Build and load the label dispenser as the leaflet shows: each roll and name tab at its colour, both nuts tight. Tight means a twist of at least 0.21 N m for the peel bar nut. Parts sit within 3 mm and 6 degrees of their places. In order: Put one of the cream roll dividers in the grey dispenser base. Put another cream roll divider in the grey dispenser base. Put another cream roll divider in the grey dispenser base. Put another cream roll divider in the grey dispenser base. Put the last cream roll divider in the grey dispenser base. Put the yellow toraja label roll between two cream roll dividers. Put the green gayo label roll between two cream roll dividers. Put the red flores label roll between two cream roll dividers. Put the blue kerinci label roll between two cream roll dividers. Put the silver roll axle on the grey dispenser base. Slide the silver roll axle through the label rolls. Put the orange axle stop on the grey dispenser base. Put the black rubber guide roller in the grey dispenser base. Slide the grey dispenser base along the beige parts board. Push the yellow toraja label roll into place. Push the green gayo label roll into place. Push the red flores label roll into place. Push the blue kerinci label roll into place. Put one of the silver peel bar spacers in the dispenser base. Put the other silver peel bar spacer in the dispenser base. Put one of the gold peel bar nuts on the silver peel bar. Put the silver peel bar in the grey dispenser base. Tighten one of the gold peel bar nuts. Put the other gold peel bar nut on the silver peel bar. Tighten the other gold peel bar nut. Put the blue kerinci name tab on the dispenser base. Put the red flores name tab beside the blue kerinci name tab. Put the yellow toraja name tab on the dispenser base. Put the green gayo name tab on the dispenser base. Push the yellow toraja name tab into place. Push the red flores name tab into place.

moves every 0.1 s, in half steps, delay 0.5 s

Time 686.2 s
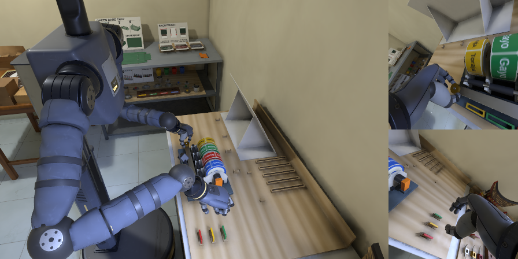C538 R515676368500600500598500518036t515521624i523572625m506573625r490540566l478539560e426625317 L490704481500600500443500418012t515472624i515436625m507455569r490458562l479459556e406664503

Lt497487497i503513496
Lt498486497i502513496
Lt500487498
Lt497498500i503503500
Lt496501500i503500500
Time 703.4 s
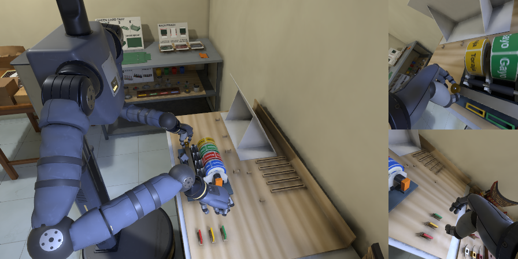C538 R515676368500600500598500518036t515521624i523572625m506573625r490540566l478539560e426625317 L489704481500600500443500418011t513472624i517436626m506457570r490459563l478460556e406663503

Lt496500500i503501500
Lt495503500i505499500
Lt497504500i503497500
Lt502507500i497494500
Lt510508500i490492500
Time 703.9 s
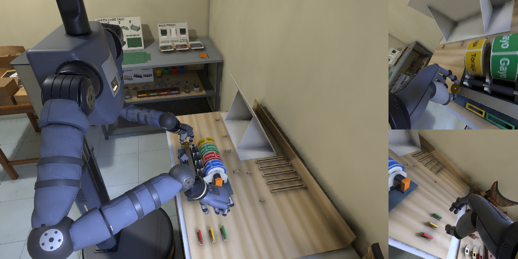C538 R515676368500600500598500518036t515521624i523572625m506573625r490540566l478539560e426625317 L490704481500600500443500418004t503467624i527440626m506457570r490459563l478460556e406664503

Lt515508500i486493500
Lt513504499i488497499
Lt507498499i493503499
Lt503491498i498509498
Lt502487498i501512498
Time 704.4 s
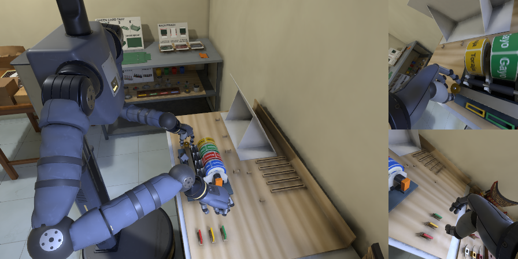C538 R515677368500600500598500518036t515521624i523572625m506573625r490540566l478539560e426625317 L489704481500600500443500418008t498470624i531438626m506457570r490459563l478460556e406664503

Lt499489498i502511498
Lt498490498
Lt497490498i503511497
Lt497489498i504511497
Lt496488498i504512497
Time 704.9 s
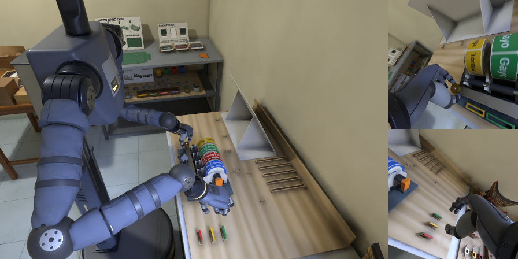C538 R515676368500600500598500518036t515521624i523572625m506573625r490540566l478539560e426625317 L489704481500600500443500418013t514473623i515435625m506457570r490459563l478460556e406663503

Lt496487498i504512497
Lt497486498i503513497
Li502513497
Lt500487499i500513497
Lt496498500i503503499
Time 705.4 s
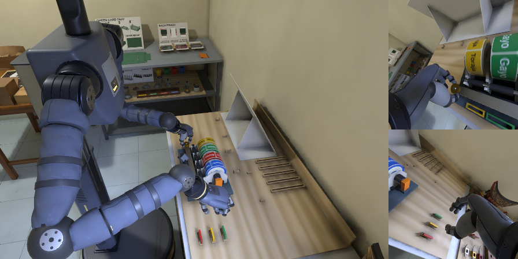C538 R515677368500600500598500518036t515521624i523572625m506573625r490540566l478539560e426625317 L490704481500600500443500418010t510472624i520436626m506457570r490459563l478460556e406663503

Lt495501500i504500499
Lt496503500i504498500
Lt500506500i500495500
Lt507508500i493493500
Lt513508500i487492500
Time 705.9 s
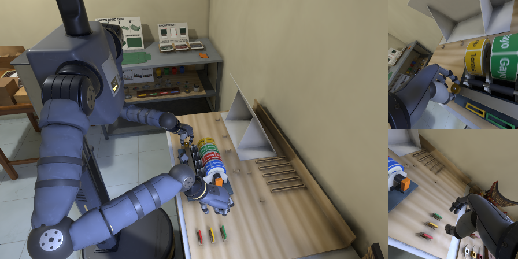C538 R515677368500600500598500518036t515521624i523572625m506573625r490540566l478539560e426625317 L490704481500600500443500418003t502466624i528441626m506457570r490459563l479460556e406664503

Lt515506500i486494500
Lt510501500i491500500
Lt505494499i496507499
Lt502488498i500513498
Lt499488498i502513498
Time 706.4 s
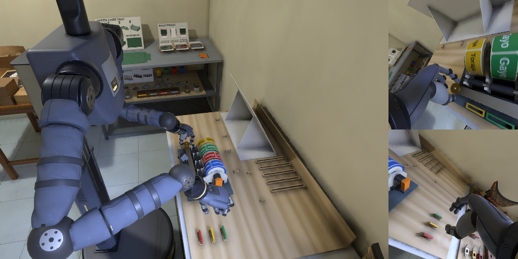C538 R515676368500600500598500518036t515521624i523572625m506573625r490540566l478539560e426625317 L489704481500600500443500418012t502473624i527435625m506457570r490459563l478460556e406663503

hold
Lt498490498i503510497
Lt497489498i503511497
Lt496488498i504511497
Lt496487498i505512497
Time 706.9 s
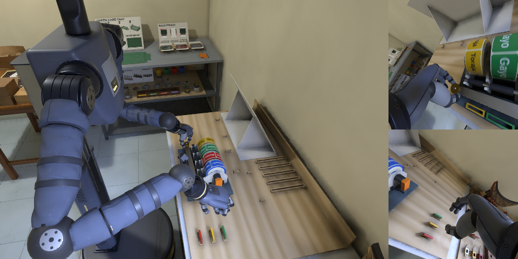C538 R515676368500600500598500518036t515521624i523572625m506573625r490540566l478539560e426625317 L489704481500600500443500418011t514472624i515436625m506457570r490459563l478460556e406663503

Lt496486498i504513497
Lt498486498i503513497
Lt500487498i501513496
Lt497498500i503503500
Lt496501500i503500500
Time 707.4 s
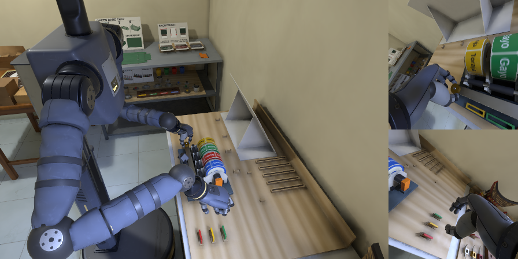C538 R515677368500600500598500518036t515521624i523572625m506573625r490540566l478539560e426625317 L490704481500600500443500418010t509471624i520437626m506457570r490459563l478460556e406663503

Lt495503500i504498500
Lt497504500i501497500
Lt504506500i496494500
Lt511508500i489492500
Lt515507500i485493500
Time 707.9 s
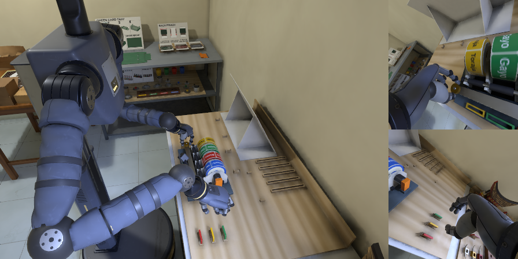C538 R515677368500600500598500518036t515521624i523572625m506573625r490540566l478539560e426625317 L489704481500600500443500418003t501467624i529441626m506457570r490459563l479460556e406664503

Lt512503499i488498499
Lt507496499i494504499
Lt503490498i499510498
Lt501488498i501513498
Lt499490498i502511498
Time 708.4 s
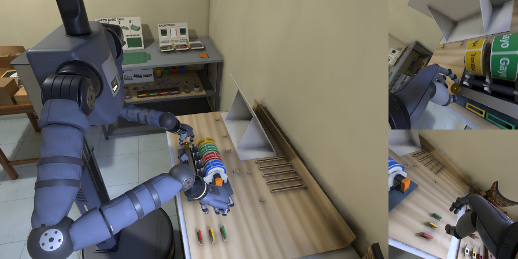C538 R515676368500600500598500518036t515521624i523572625m506573625r490540566l478539560e426625317 L489704481500600500443500418015t505474624i524433626m506457570r490459563l478460556e406663503

Lt498490498
Lt497490498i503511497
Lt496489498i504511497
Lt496488498i505512497
Lt496487498i505512497
Lt497486498i504513497
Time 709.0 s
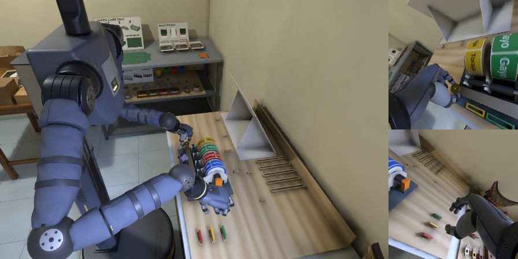C538 R515676368500600500598500518036t515521624i523572625m506573625r490540566l478539560e426625317 L489704481500600500443500418011t514472624i515436626m506457570r490459563l478460556e406663503

Li502513497
Lt501487499i500513497
Lt496499500i502502499
Lt495502500i504499499
Lt496504500i503497500
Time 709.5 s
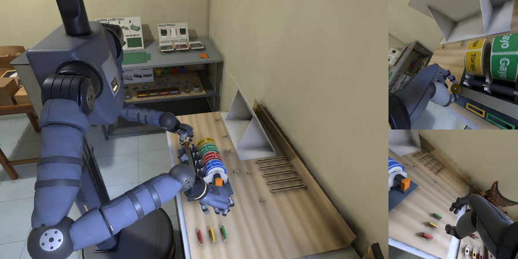C538 R515676368500600500598500518036t515521624i523572625m506573625r490540566l478539560e426625317 L490704481500600500443500418009t507470624i523437626m506457570r490459563l478460556e406663503

Lt501506500i499495500
Lt509508500i492492500
Lt514508500i486493500
Lt514506500i487495500
Lt509499500i492502500
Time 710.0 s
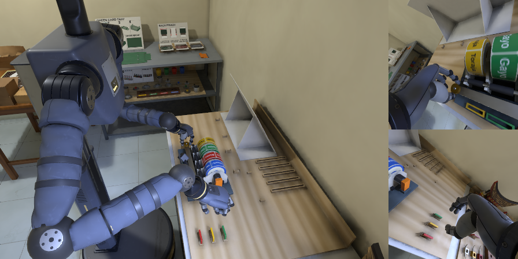C538 R515677368500600500598500518036t515521624i523572625m506573625r490540566l478539560e426625317 L490704481500600500443500418003t499466624i530441625m506457570r490459563l478460556e406664503

Lt504492499i497508499
Lt501487498i500513498
Lt498489498i501512498
Li502511498
Lt497490498i503511497
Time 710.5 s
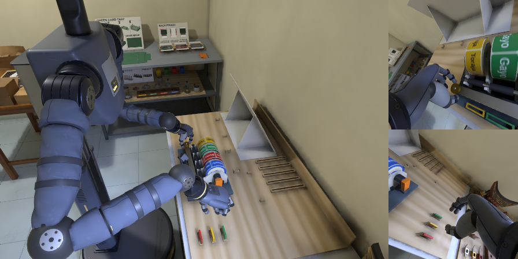C538 R515676368500600500598500518036t515521624i523572625m506573625r490540566l478539560e426625317 L489704481500600500443500418017t511476624i518432625m506457570r490459563l478460556e406663503

Lt497489498i504511497
Lt496488498i505511497
Lt496487498i505512497
Lt497486498i504513497
Lt498486498i502513497
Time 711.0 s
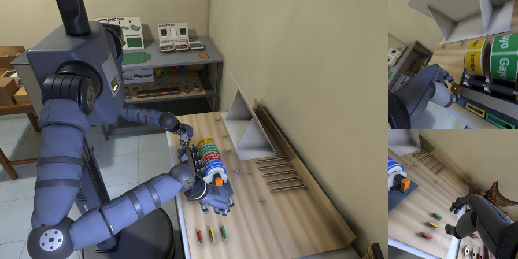C538 R515677368500600500598500518036t515521624i523572625m506573625r490540566l478539560e426625317 L490704481500600500443500418011t513472624i516436626m506457570r490459563l478460556e406663503

Lt500487498i500513496
Lt496498499i503503499
Lt495501500i504500500
Lt495503500i504498500
Lt499505500i501496500
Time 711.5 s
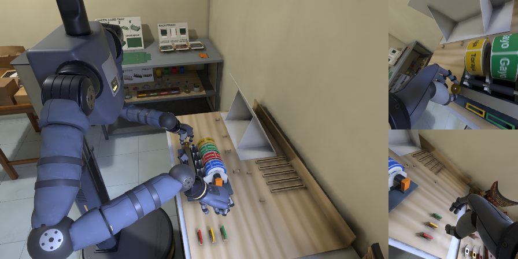C538 R515676368500600500598500518036t515521624i523572625m506573625r490540566l478539560e426625317 L490704481500600500443500418006t505469624i525439626m506457570r490459563l478460556e406664503

Lt506507500i495493500
Lt513508500i488492500
Lt515507500i486494500
Lt511502499i490499499
Lt506495499i495506499
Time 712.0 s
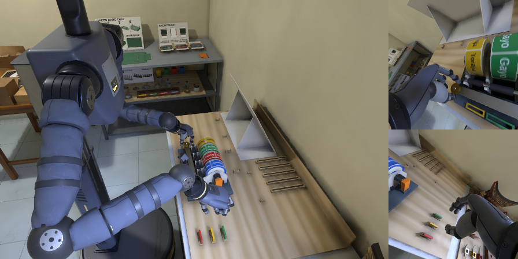C538 R515676368500600500598500518036t515521624i523572625m506573625r490540566l478539560e426625317 L489704481500600500443500418005t497468624i531440626m506457570r490459563l479460556e406664503

Lt502489498i499511498
Lt501488498i501512498
Lt498490499i501511498
Lt498490498i503511497
Lt497489498i504511497
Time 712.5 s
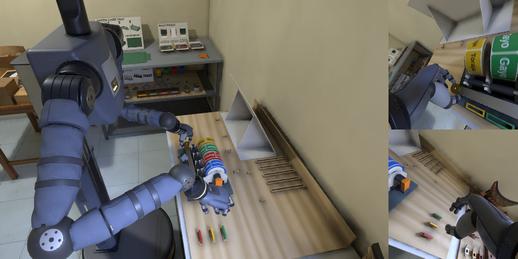C538 R515676368500600500598500518036t515521624i523572625m506573625r490540566l478539560e426625317 L489704481500600500443500418017t514476624i516432625m506457570r490459563l478460556e406663503

Lt496489498i505511497
Lt496488498i504512497
Lt497487498i504512497
Lt498486498i503513497
Lt499486499i501513497
Li499512497
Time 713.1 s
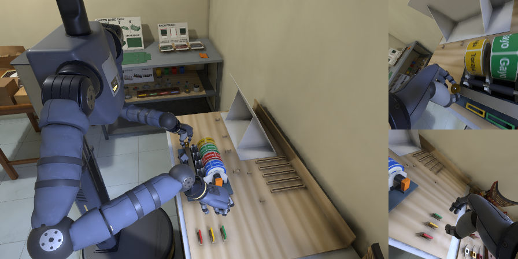C538 R515677368500600500598500518036t515521624i523572625m506573625r490540566l478539560e426625317 L490704481500600500443500418011t512472624i518436626m506457570r490459563l478460556e406663503

Lt496499500i503501500
Lt494503500i504498500
Lt496504500i503497500
Lt502506500i497494500
Lt510508500i490492500
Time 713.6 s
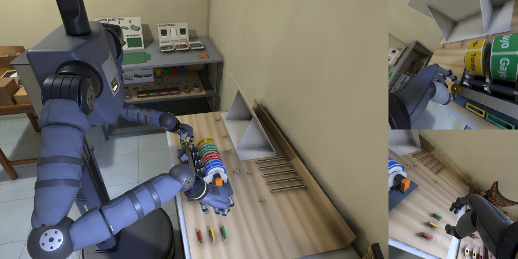C538 R515676368500600500598500518036t515521624i523572625m506573625r490540566l478539560e426625317 L489704481500600500443500418004t503467624i527440626m506457570r490459563l478460556e406664503

Lt515508499i486493499
Lt513504499i488497499
Lt508498499i494503499
Lt503491499i498509499
Lt502488498i501513498
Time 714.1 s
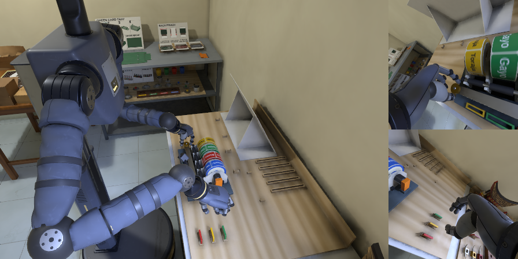C538 R515677368500600500598500518036t515521624i523572625m506573625r490540566l478539560e426625317 L489704481500600500443500418008t498470625i531438626m506457570r490459563l479460556e406664503

Lt499489498i501511498
hold
hold
Lt498490498i502510498
Li503510497
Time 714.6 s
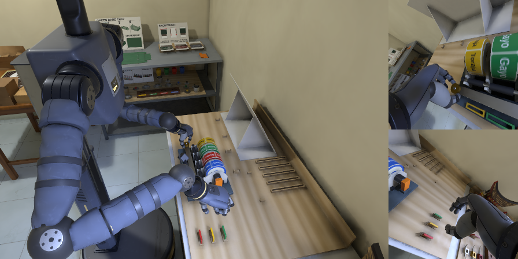C538 R515676368500600500598500518036t515521624i523572625m506573625r490540566l478539560e426625317 L489704481500600500443500418013t514473624i516435625m506457570r490459563l478460556e406663503

hold
Lt498489498i503511497
hold
Lt498489497
Lt501491498i500508498
Lt500497499i501503499
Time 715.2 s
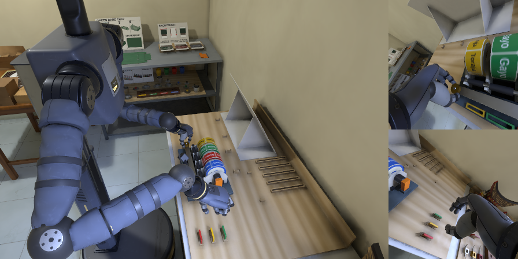C538 R515676368500600500598500518036t515521624i523572625m506573625r490540566l478539560e426625317 L489704481500600500443500418011t513472624i517436626m506457570r490459563l479460556e406663503

Lt498504500i502497500
Lt498505500i502496500
Lt499504500i499496500
Lt502503500i496497500
Lt505502500i495498500
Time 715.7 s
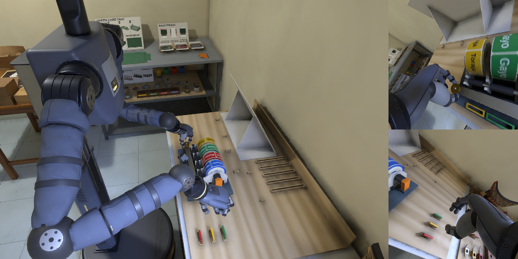C538 R515676368500600500598500518036t515521624i523572625m506573625r490540566l478539560e426625317 L489704481500600500443500418010t511471624i519436626m506457570r490459563l478460556e406664503

Lt505501500i496499500
Lt500499500i500499500m500500501
Lt501499500i499499500m500500504r500500502l500501502
Ll500502503
Lt502504500i498496500r500501503l500501503
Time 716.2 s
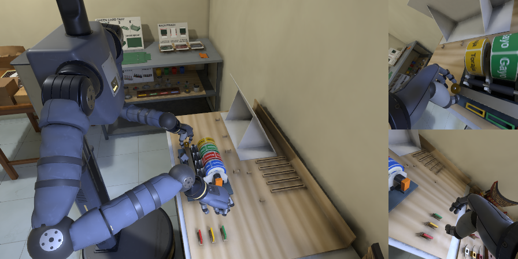C538 R515677368500600500598500518036t515521624i523572625m506573625r490540566l478539560e426625317 L489704481500600500443500418018t510477624i518431626m506457570r490459563l479460556e406664503

L500494500500498500500t501506500i499494500
L501488502500496500500
L501484502500492500500
L500484500500492500500
L499484498500492500500
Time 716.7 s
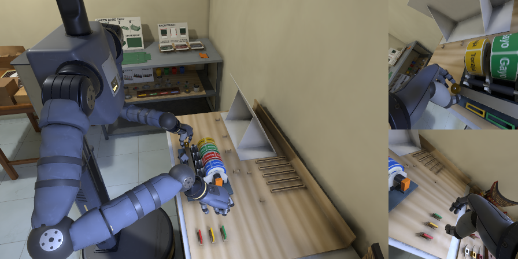C538 R515676368500600500598500518036t515521624i523572625m506573625r490540566l478539560e426625317 L489704481500600500443500418019t514477624i516430626m506457573r490459565l478461558e406663503

L500486500
L500492500500498500500
hold
hold
hold
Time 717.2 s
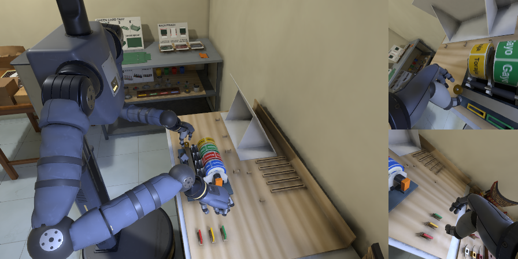C538 R515677368500600500598500518036t515521624i523572625m506573625r490540566l478539560e426625317 L489701481500600500447500415027t515482624i515424626m506457574r491460566l478461559e407664501

Lt500503501i501495501m500500505
Lt500512501i501488501m499495523
Lt500522500i506478500m498472544
Lt501524498i506480498m499448543
Lt501519497i506483497m499448526
Li504491498m502464507
Lt500504499m502483500
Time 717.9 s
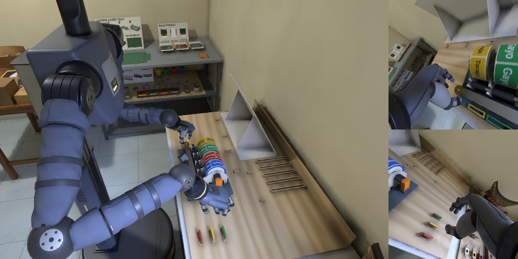C538 R515676368500600500598500518036t515521624i523572625m506573625r490540566l478539560e426625317 L490699481500600500449500414029t515483625i515423626m506457575r491460566l478461559e407664500

hold
hold
Lt500487501i500510501m500508500
L500504500t500482501i500515501m500513500
L498508501t500484501i500513500m500513500
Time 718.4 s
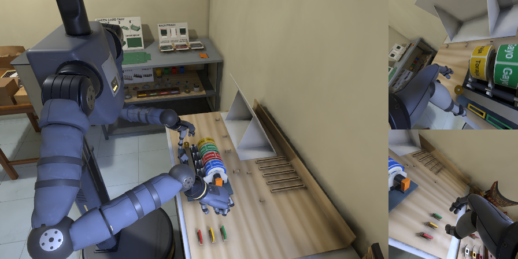C538 R515676368500600500598500518036t515521624i523572625m506573625r490540566l478539560e426625317 L490699481500600500449500414096t515511623i523395624m505401626r491460566l478461559e407664500

L498512501t500486500i500511500m500512500
L498512501t500487500i500512500m500512500
L500510500t500488500i500513500m500512500
L502510499t500496500i500511500m500512500
L502508499t500498500i500505500m500505500
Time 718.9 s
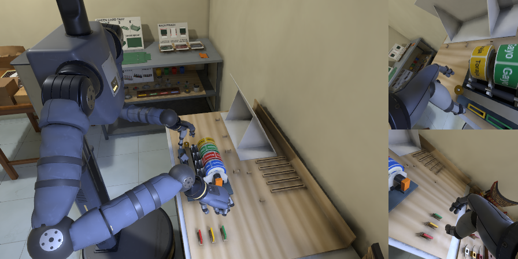C538 R515676368500600500598500518036t515521624i523572625m506573625r490540566l478539560e426625317 L490700481500600500449500414084t515501624i524404626m506402625r491460566l478461559e407664500

L500506500t500498500i500503500m500505500
hold
L498502501t500499500i500502500m500501500r500500499
Li500501500m500501500
Lt500498500i500501500m500501500
